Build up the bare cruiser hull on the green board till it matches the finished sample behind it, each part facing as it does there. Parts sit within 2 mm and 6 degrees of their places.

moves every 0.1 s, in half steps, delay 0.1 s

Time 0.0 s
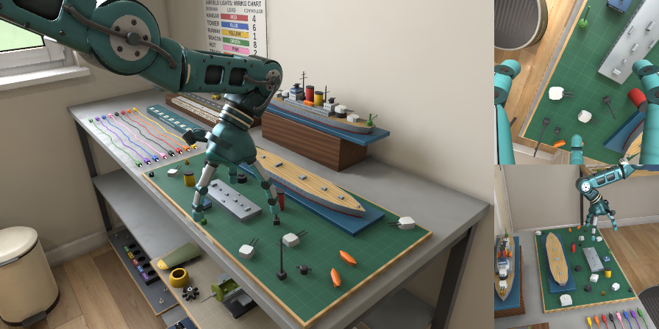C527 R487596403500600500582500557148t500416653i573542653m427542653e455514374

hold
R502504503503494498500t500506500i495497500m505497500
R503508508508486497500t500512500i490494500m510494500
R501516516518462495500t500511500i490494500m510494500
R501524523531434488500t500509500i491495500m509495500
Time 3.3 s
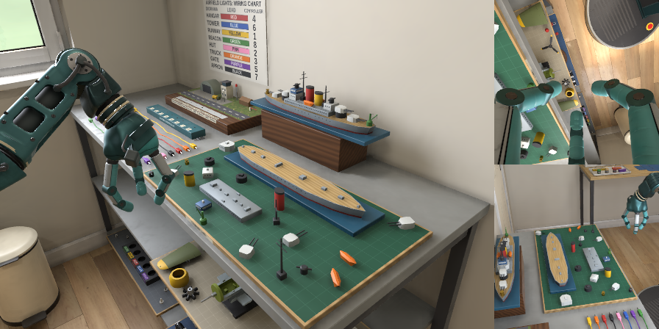C527 R444588397501600500402501520045t500469652i527515653m473515653e402551343

B538500498
B549500499
B556500499
B558500499
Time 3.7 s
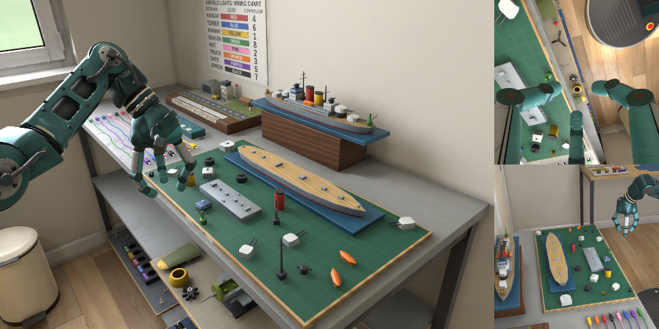C527 R455588410501600500402500520045t500469652i527515653m473515653e410551354

B555500499
B547500499
B536500499
B522500500
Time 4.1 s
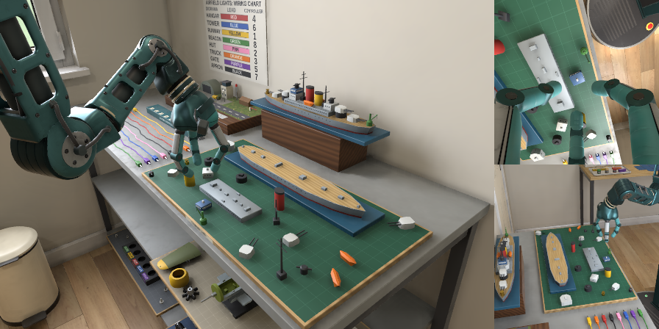C527 R469589429500600500402500520045t500469652i527515653m473515653e424551373

B508500497
R495496493 B500500486
B498500469
R499498496 B499500453
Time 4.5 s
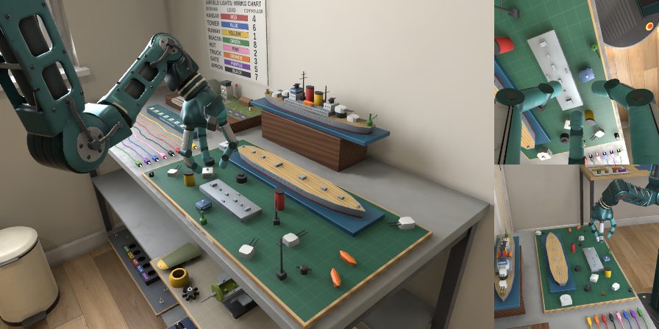C527 R473588429500600500403500523045t500469652i527515653m473515653e428551377

B500500442
R507502503 B500500436
B500500436
B500500443
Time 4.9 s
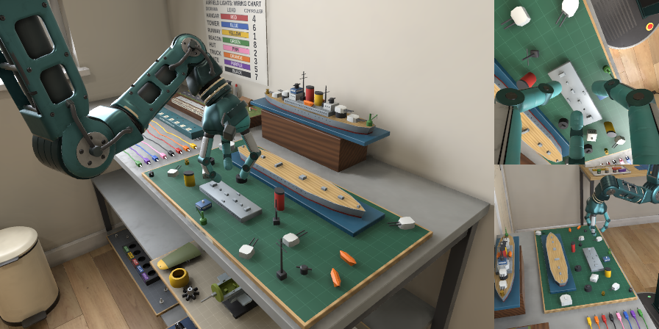C527 R486588417500600500408500540045t500469652i527515653m473515653e432551374

B500500455
B500500471
hold
R499502506
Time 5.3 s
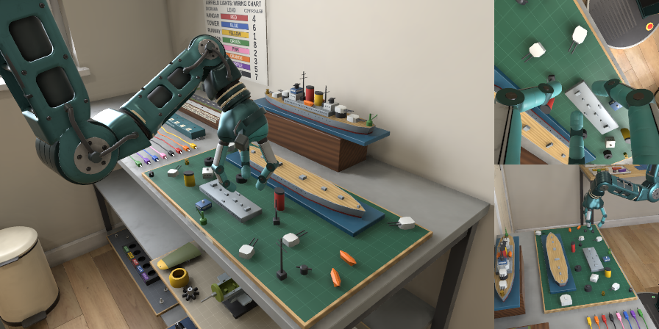C527 R493588407500600500414500550045t500469652i527515653m473515653e435551371

hold
hold
hold
hold
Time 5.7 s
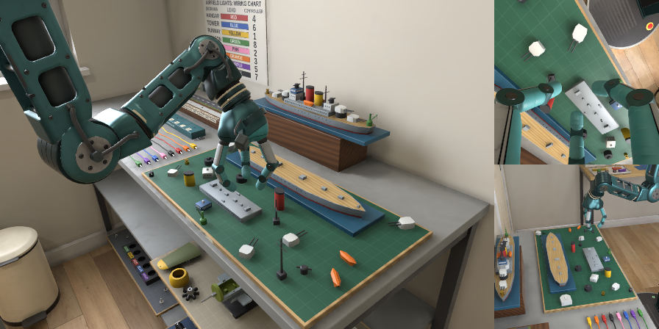C527 R493588408500600500413500550045t500469652i527515653m473515653e435551371

hold
R501500504i499500500m501500500
R501500519507506500500t500502499i497498499m503498499
R503500544518514502500t500506498i492496497m508496497
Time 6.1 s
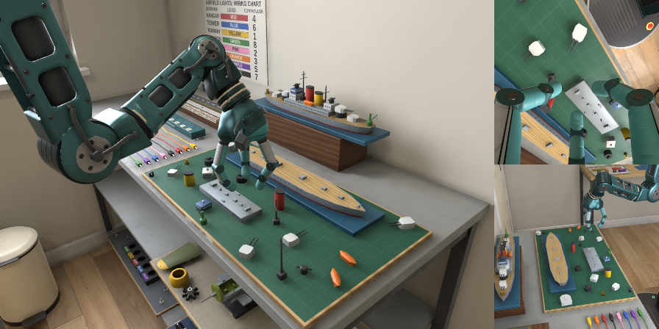C527 R493588409500600500414500550045t500469652i526515653m474515653e435551371

R505500596539530504500t500501499i498499499m502499499
R508500645556550507500t500504499i495497498m505497498
R508498670563566515500t500499502i503502502m497502502
R507496675565574521500
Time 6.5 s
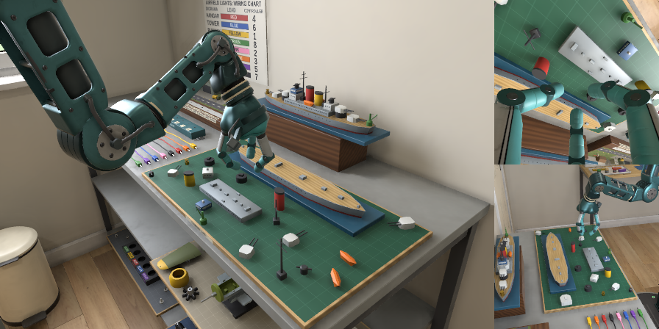C527 R494588433501595532431478569034t500473651i521512651m479512651e440549377

R505494659559580525500t500498501
R504490643552586532500
R503486624543588538500
R499484608535590544500
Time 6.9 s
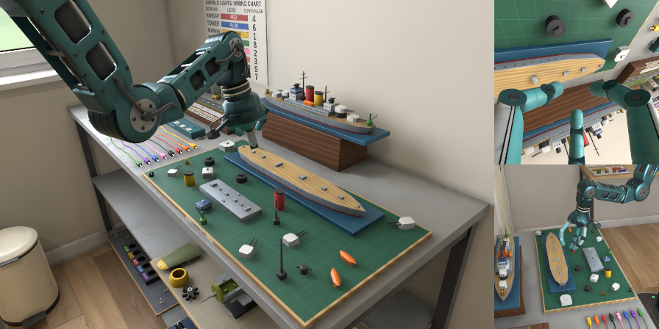C527 R496586467515576563487438578040t500472652i525514653m475514653e447544390

R492486591521594548500
R481488574512594553500
R468488556501592555500
R454488542492592559500
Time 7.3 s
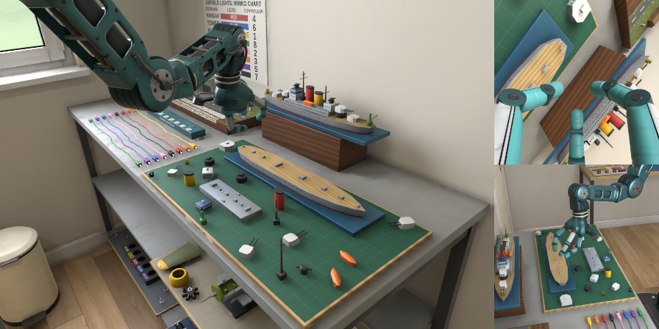C527 R494584486531576557558437552041t500471652i525514653m475514653e452537403

R436482527480590560500
R421480513472586561500
R409478502463580559500
R406480497460570554500
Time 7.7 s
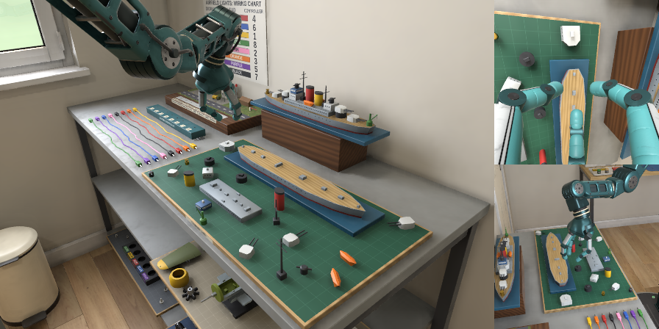C527 R479580490521595524597477504041t500471652i525514653m475514653e455526416

R428486494468548539500
R458492495482526522500
R482496495491510511500
hold
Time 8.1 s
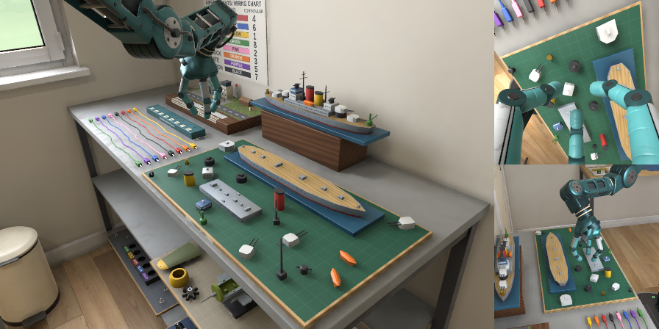C527 R465578489501600500597500476041t500471652i525514653m475514653e455519423

R502500499500500500500
hold
hold
hold
R500504500
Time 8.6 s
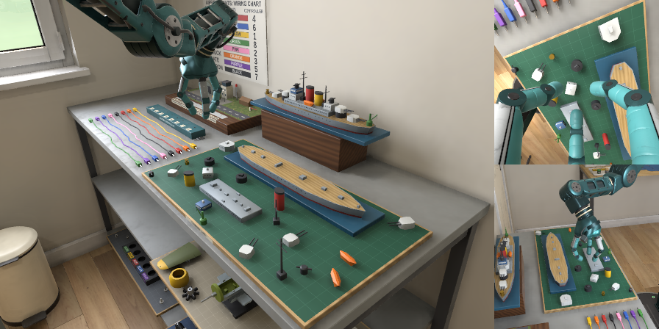C527 R465578488500600500597500476041t500471652i525514653m475514653e455519424

R502514499e500514500
R502528499e500532500
R500542500e500544500
R501550502e500544500
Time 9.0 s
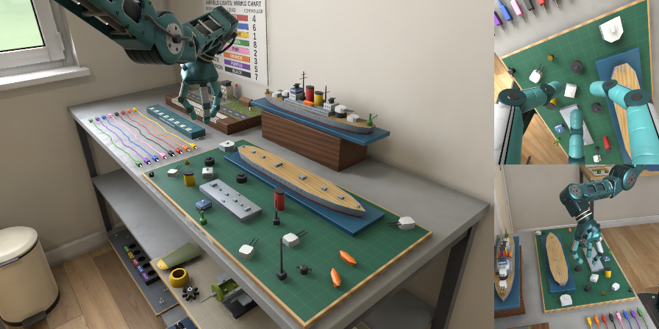C527 R465582488500600500597500476041t500471652i525514653m475514653e455522424

R501556502e500544500
R500552500e500544500
R499544498e499544498
R500538500e499542498
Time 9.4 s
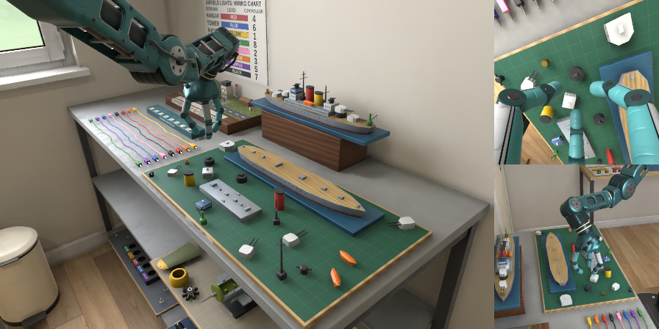C527 R465594488500600500597500476041t500471652i525514653m475514653e455531424

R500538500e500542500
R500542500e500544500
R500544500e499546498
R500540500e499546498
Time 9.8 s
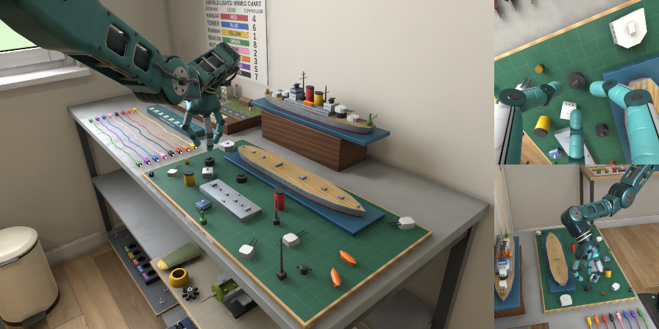C527 R465603488500600500597500476041t500471652i525514653m475514653e455541424

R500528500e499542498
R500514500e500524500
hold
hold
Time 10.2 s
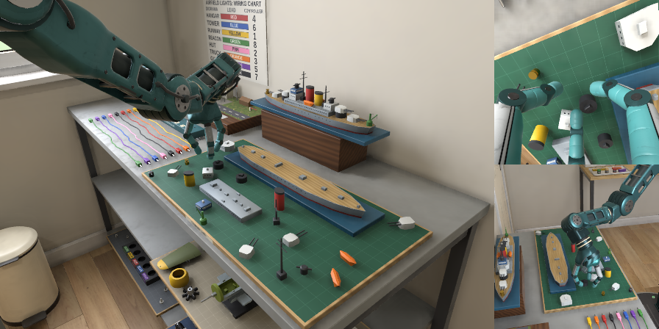C527 R465608488500600500597500476041t500471652i525514653m475514653e455549424

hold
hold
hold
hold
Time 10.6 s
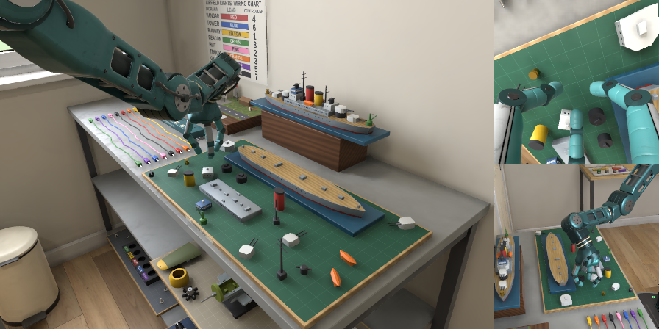C527 R465608488500600500597500476041t500471652i525514653m475514653e455549424

hold
R486500500500506500500t500504500i496498500m504498500
R467500501500512500500t500505500i495497500m505497500
R439500503500520500500t500505500i495497500
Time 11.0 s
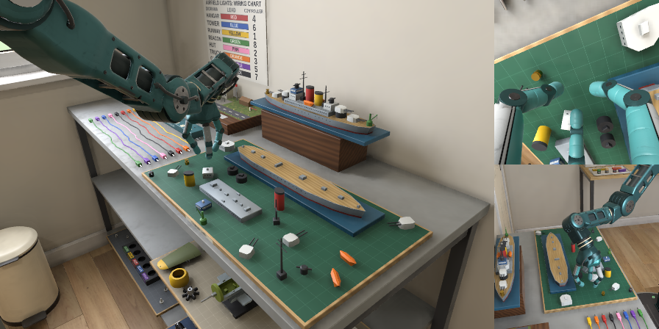C527 R463608488500600500596500473037t500474652i523513653m477513653e454549423

R419502505500526500500t500505500i495497500m505497500
R432506503500522500500t500502499i496498498m504498498
R462510502500512500500t500509497i488493495m512493495
R486508500t500501500i498499499m502499499
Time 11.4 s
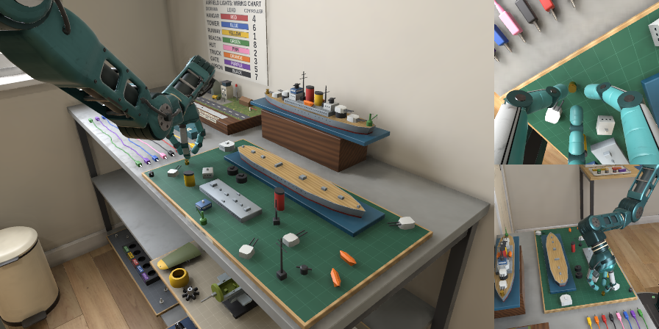C527 R449609489500600500591500458024t500479652i517510652m483510652e446557420

Rt500505498i493496497m507496497
Rt500498502i505503503m495503503
hold
R500502500
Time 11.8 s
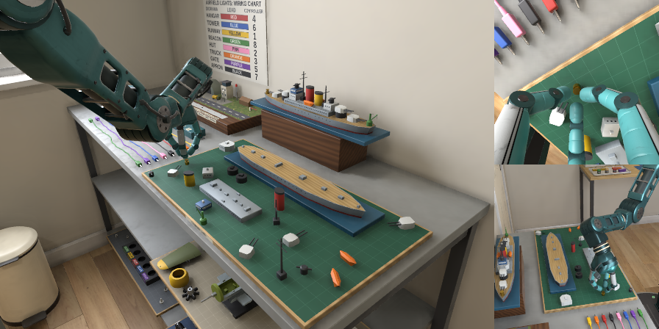C527 R448609489500600500591500458017t500482652i514508651m486508651e445557419

R503512501502502499500
R503520501t500503500i497499500m502499500
R502526499t500506500i495497500m505497500
R502524499
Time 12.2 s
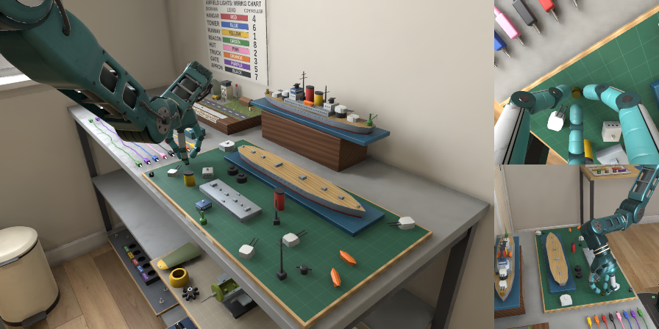C527 R448612489500600500590500457020t500482653i516509653m484509653e445558419

R500516500t500506500i495497500m505497500
Rt500506500i495497500m505497500
Rt500501500i497498500m503498500
R500502500t500503498i495497497m505497497
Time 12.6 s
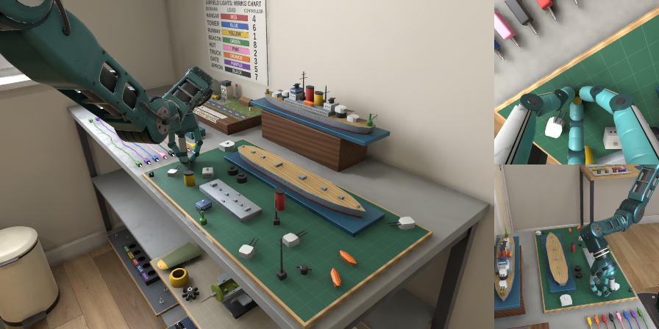C527 R448615489500600500590500457009t500488654i511507654m488507654e445558419

Rt500506496i491495494m509495494
Rt500508495i490494493m510494493
hold
Ri491495495
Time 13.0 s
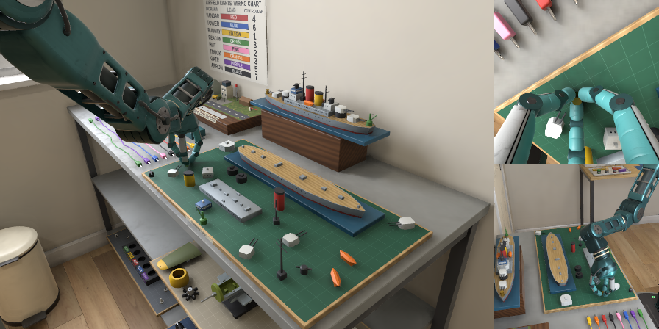C527 R448615490500600500590500457007t500489652i510506652m489506652e445558419

R500498500
R503482498t500506497
R510462493
R535440476500506500500
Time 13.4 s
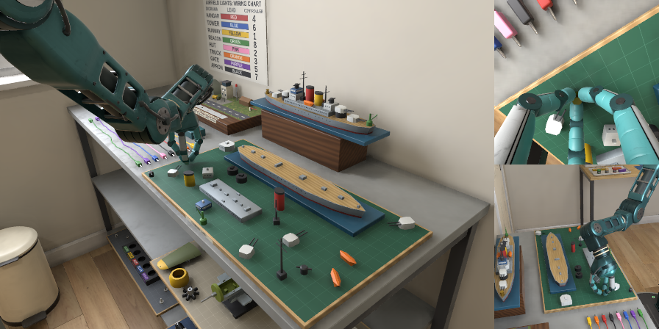C527 R449612489500600500590500457007t500489652i510506652m489506652e445558418

R561430455500510500500
R588448434498514501500
R605478420498518501500
R613496417500520500500
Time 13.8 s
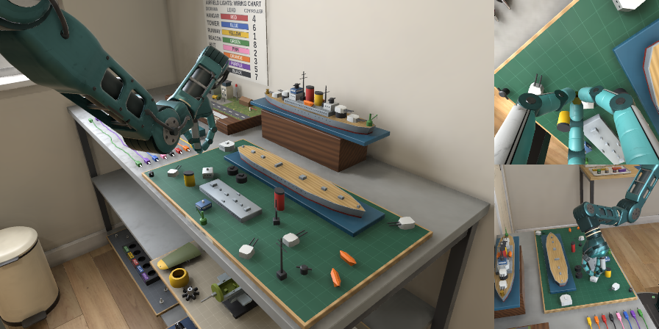C527 R463601478500600501586500450007t500489652i510506652m489506652e450561413

R613502417500520500500
R610502417502518499500
R610500417502518496500
R612500416504518495500
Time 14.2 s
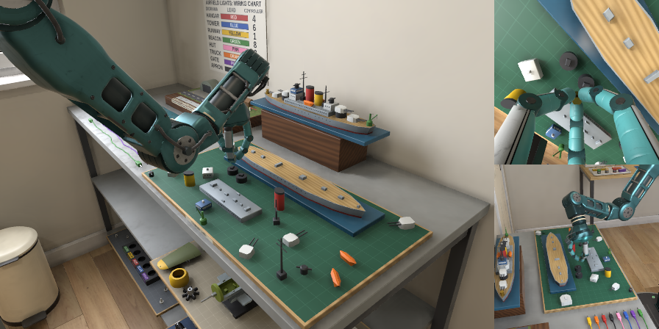C527 R487601460500600503578501438007t500489652i510506652m489506652e459565402

R611500418504520495500
R611500418502520496500
R611500418499518496500
R611500418498518497500
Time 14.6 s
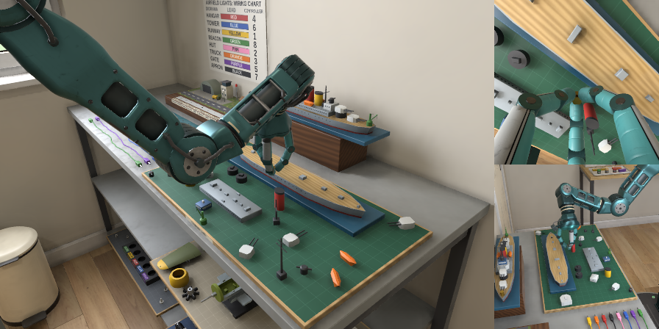C527 R512601442504600505568501427007t500489652i510506652m489506652e468565392

R611500418497518499500
R611500418497520502500
R610500419495520503500
R601500425496516505500
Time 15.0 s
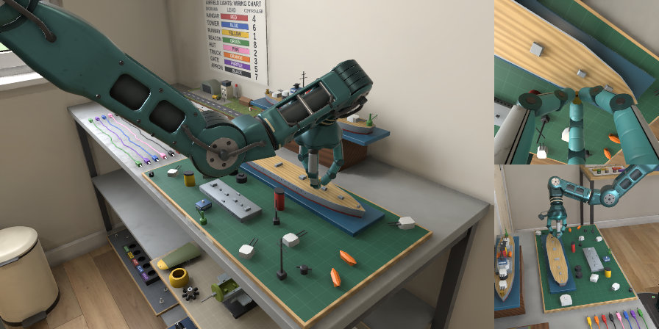C527 R536601424503600503557500418007t500489652i510506652m489506652e482558385

R587502435496514505500
R555510460497510502500
R526520482498504501500
R508518494
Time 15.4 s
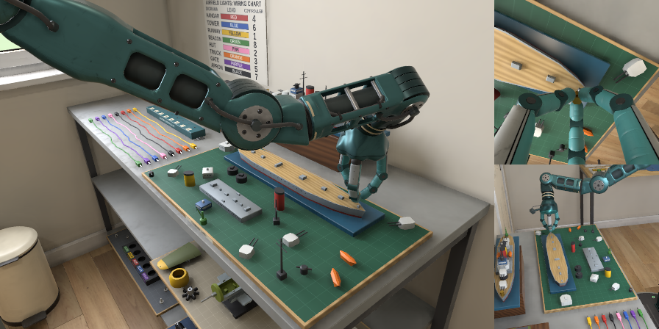C527 R551603412499600500550501413007t500489652i510506652m489506652e495545380

hold
R498502501
R498502501
hold
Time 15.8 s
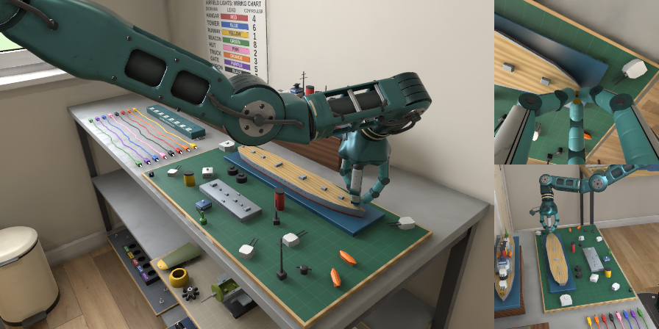C527 R551604412500600500550500413007t500489652i510506652m489506652e497543380

hold
R500500500
R499502498
R499506498499502498500
R499510498499504498500
R498508501500520500500
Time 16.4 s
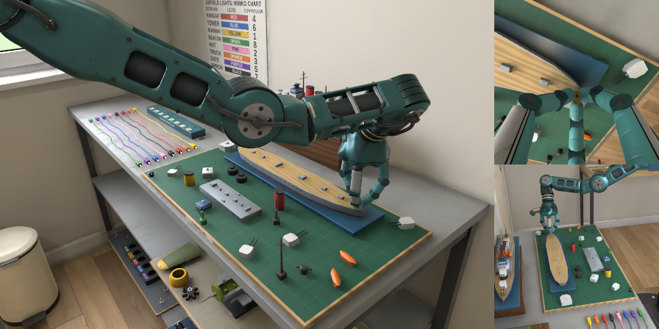C527 R551605412500600500549500413007t500489652i510506652m489506652e496544380

R500506500500538500500
R500504500500548500500
R500504500500550500500
R499506498500550500500
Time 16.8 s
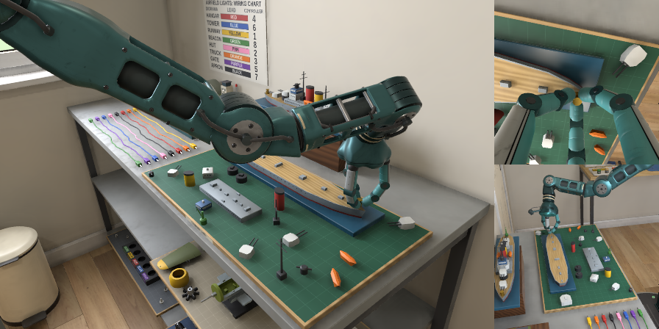C527 R552605412500600500524500403007t500489652i510506652m489506652e492549379

R497506499500550500500
R498504501500550500500
R500504500500550500500
R500504500500550500500
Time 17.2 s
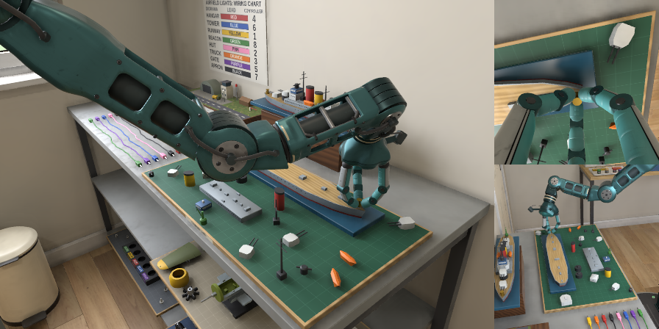C527 R552605412500600500487500401007t500489652i510506652m489506652e486556378

R498504501500550500500
R498504501500550500500
R500504500500550500500
R500504500500550500500
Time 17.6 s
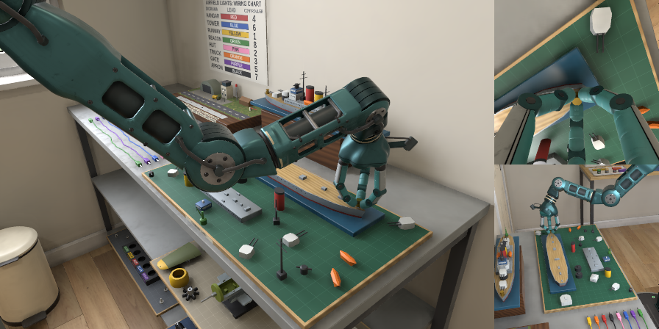C527 R551606412500600500452500412007t500489652i510506652m489506652e481560378

R500502500500548500500
R498500501500548500500
R500500500499546498500
R500500500499528498500
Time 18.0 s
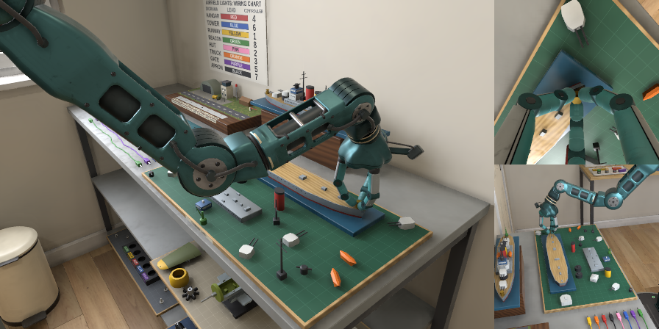C527 R551606412500600500424500435007t500489652i510506652m489506652e478563379

R500502500500504500500
R500504500500462500500
R500504500498422501500i490495494m509494495
R500504500498404501500i490495494m509494495
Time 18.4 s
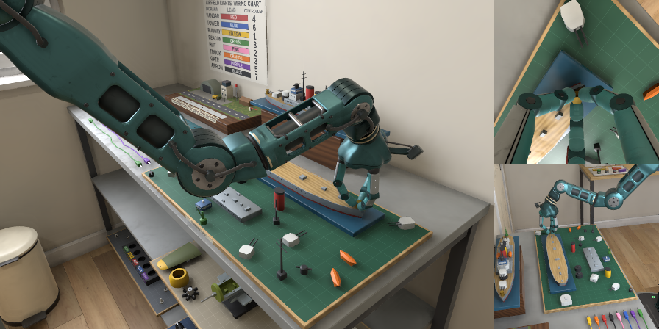C527 R551606412500600499432500427007t500489652i510506652m489506652e477563379

R500502500501408502500i490495495m508494495
R500500500503442501500i491496495m508494495
R500500500502486499500m508494495
R500502500500534500500i491495495m508494495
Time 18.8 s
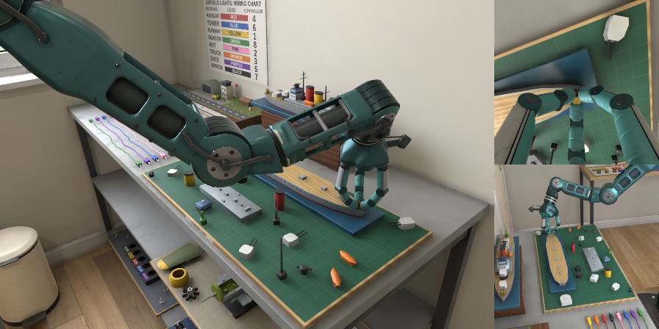C527 R551606412500600500478500402007t500489652i510506652m489506652e484558378

R500502500500562500500m508494495
R500502500500548500500m508494495
Rm508494495
Rm508493495
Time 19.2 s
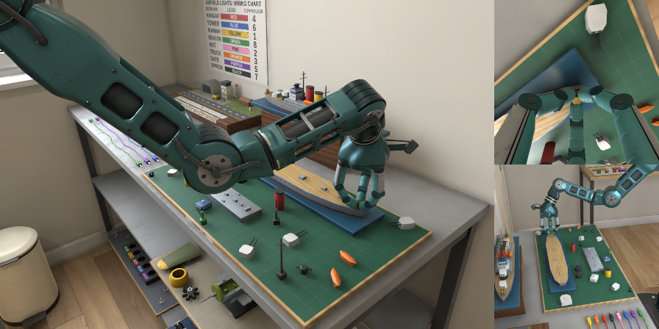C527 R551606412500600500449500414007t500489652i510506652m489506652e480561378

Rm508493495
R500502500500500500500t500505498i493496496m506495497
R500500500t500502499i498499499m502498499
Rt500499500i501500500m499500500
R500500500t500499500i501501500m499501500
